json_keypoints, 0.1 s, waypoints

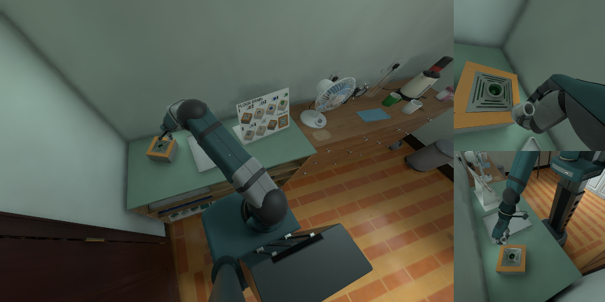R 699 276 949, 0 0 -100, 93 38 0, 12, tips 16 28 124, 16 65 125, 6 45 62. Base. Camera 4 148 1728, 50 -19 -85, -36 -93 0
{"arm": {"points": [699.7, 276.3, 1069.1, 684.6, 270.0, 949.2, 714.2, 282.1, 949.1], "thumb": [15.6, 28.0, 124.0], "index": [16.0, 65.2, 125.3], "middle": [6.4, 44.9, 62.3]}, "base": [0.0, 0.0, 0.000]}

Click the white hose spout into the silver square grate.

{"arm": {"points": [697.0, 340.8, 1077.5, 687.7, 336.4, 957.5, 705.9, 344.7, 957.5], "thumb": [17.7, 52.8, 115.1], "index": [19.6, 41.2, 116.3], "middle": [6.4, 44.4, 63.0]}, "base": [0.0, 0.0, -0.001]}
